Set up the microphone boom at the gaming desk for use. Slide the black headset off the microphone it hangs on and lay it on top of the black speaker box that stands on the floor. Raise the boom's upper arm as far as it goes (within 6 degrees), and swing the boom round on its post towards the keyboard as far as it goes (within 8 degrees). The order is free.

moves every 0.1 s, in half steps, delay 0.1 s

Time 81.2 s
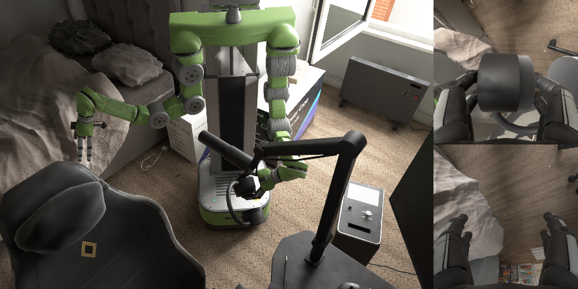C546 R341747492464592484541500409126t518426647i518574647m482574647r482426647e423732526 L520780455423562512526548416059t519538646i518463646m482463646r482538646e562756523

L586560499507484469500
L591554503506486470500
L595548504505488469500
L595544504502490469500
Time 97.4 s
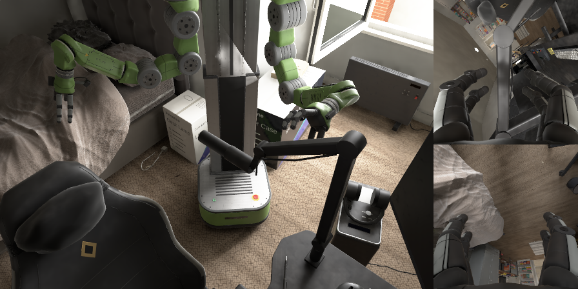C546 R341692492464592484540500409126t518426647i518574647m482574647r482426647e423677526 L550665417427508432546579460064t518540646i518460646m482460646r482540646e571700520

hold
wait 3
L503498503
hold
Le504518493
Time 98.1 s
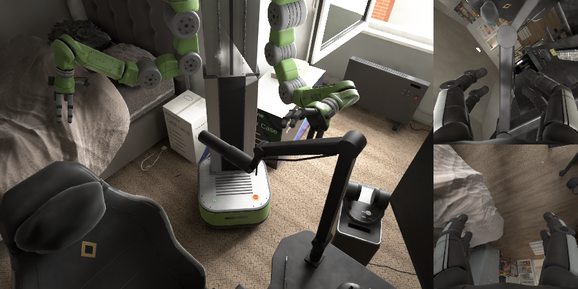C546 R341692492464592484540500409126t518426647i518574647m482574647r482426647e423677526 L550665417426507433545579459064t518540646i518460646m482460646r482540646e571700520

hold
L503498503
hold
L497500497
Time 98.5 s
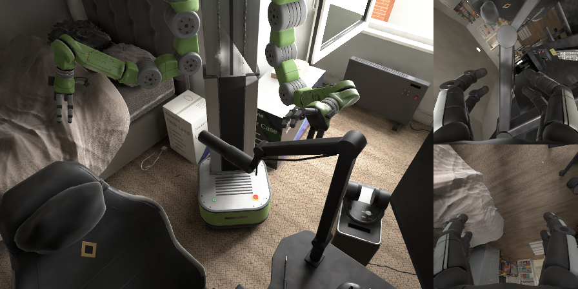C546 R341692492464592484540500409126t518426647i518574647m482574647r482426647e423677526 L550665417426507433545579459064t518540646i518460646m482460646r482540646e572702520

L490500490
L482500484
L480500481
L478500479
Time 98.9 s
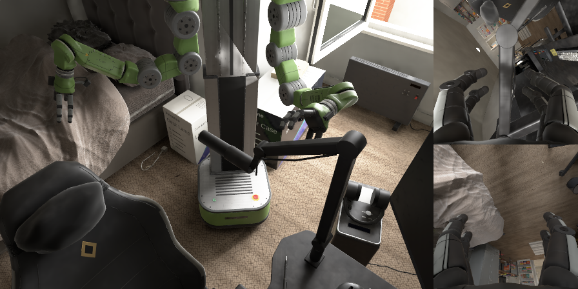C546 R341692492464592484540500409126t518426647i518574647m482574647r482426647e423677526 L548665415426507433545579459064t518540646i518460646m482460646r482540646e571701518

L479500478t500497500i500503500m500503500r500497500
L478500477i500504500m500504500r500496500
L478500479500498500500t500489499i500516498m500516498r500484498
L482500484t500497500i500503500m500503500r500497500
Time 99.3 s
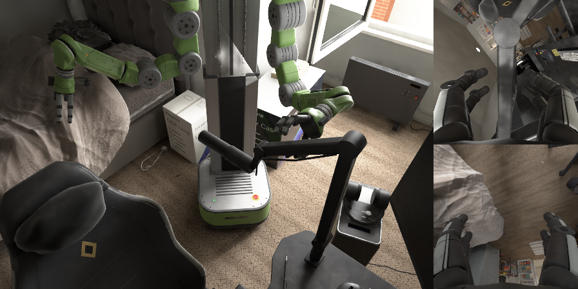C546 R341692492464592484540500409126t518426647i518574647m482574647r482426647e423677526 L543665410426507433545579459060t518538647i518462646m482462646r482538646e570700515

L488498489t500491499i500512499m500512499r500488499
L496498496500500500500t500503500i500495501m500495501r500505501
hold
Lt500505501
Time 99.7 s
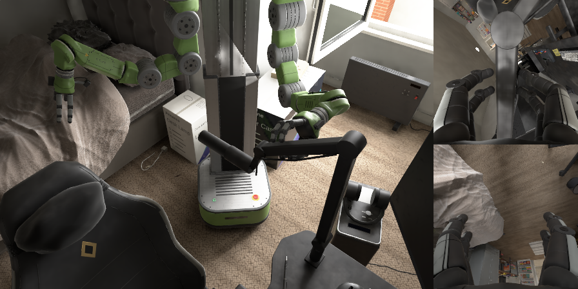C546 R341692492464592484540500409126t518426647i518574647m482574647r482426647e423677526 L540665407426508433545579459042t518530646i518472646m482472646r482528646e569700513

Lt500497500i500503500m500503500r500496500
Lt500496500r500495500
Lt500495500
Lt500496500i500504500m500504500r500495500
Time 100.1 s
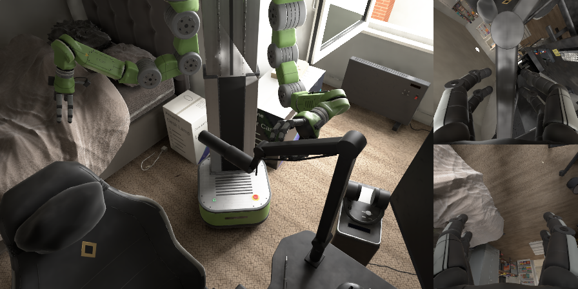C546 R341692492464592484540500409126t518426647i518574647m482574647r482426647e423677526 L540665407426508433545579460047t518532646i518469646m482469646r482531647e569700513

Lt500496500i500504500m500504500r500495500
Lt500496500i500504500m500504500r500495500
Lt500496500i500504500m500504500r500495500
Lt500496500i500504500m500504500r500495500
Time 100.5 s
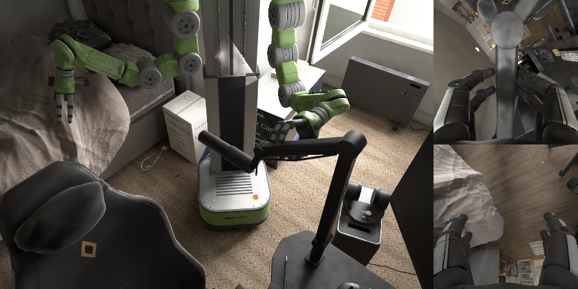C546 R341692492464592484540500409126t518426647i518574647m482574647r482426647e423677526 L540665407426508433545579460037t518527646i518473646m482474646r482525647e569700513

Lt500496500i500504500m500504500r500499500
Lt500496500i500504500m500499500
Lt500496498i500507498m500507498r500491497
Lt500486495i500520493m500521493r500477492
Lt500478490i500532485m500533485r500466484
Lt500476490i500534484m500534484r500464483
Lr500465483
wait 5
L503496506
hold
hold
